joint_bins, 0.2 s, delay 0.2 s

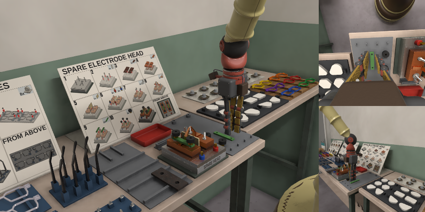R joints 7 28 34 81 0 37 148, 632 -72 870, 0 0 -100, -43 90 0, 22. Torso joints 259. Base. Camera -192 401 1342, 89 -25 -38, -29 -96 -5

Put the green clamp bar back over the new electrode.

128 130 129 127 128 126 128 42 128 128 128 128
